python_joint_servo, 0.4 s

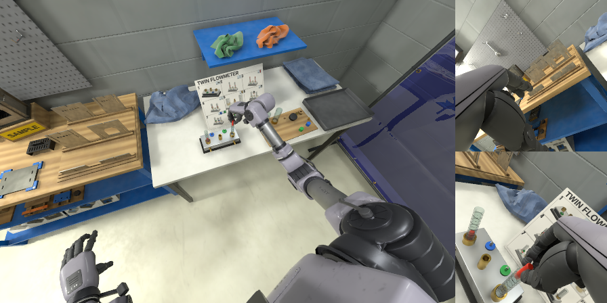R joints 20 26 97 35 -73 -5, 590 -387 986, 10 8 -99, 98 17 12, 3, tips 14 37 124, 21 58 126, 5 52 125, -12 43 56, -28 41 51. L joints -21 21 136 2 -49 14, 433 322 1016, 48 6 -88, -88 8 -47, 96, tips 15 12 123, 26 -105 124, 5 -106 125, -16 -106 122, -40 -102 103. Torso joints 520. Base. Head -39 62. Camera 210 -40 1614, 36 -29 -88, -63 -78 0
right.servo_j([0.346, 0.462, 1.691, 0.616, -1.269, -0.080])
right.gripper.move(0.003)
right.move_thumb(0.014, 0.037, 0.124)
right.move_index(0.021, 0.058, 0.126)
right.move_middle(0.005, 0.052, 0.125)
right.move_ring(-0.012, 0.043, 0.056)
right.move_little(-0.028, 0.041, 0.051)
left.servo_j([-0.370, 0.364, 2.370, 0.028, -0.856, 0.243])
left.gripper.move(0.096)
left.move_thumb(0.015, 0.012, 0.123)
left.move_index(0.026, -0.105, 0.124)
left.move_middle(0.005, -0.106, 0.125)
left.move_ring(-0.016, -0.106, 0.122)
left.move_little(-0.040, -0.102, 0.103)
torso.move(0.520)
base.move(0.000, 0.000, 0.000)
head.move(-0.679, 1.084)

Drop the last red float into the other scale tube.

right.servo_j([0.340, 0.457, 1.680, 0.612, -1.256, -0.087])
right.gripper.move(0.005)
right.move_thumb(0.014, 0.036, 0.124)
right.move_index(0.021, 0.059, 0.126)
right.move_middle(0.005, 0.055, 0.125)
right.move_ring(-0.012, 0.043, 0.055)
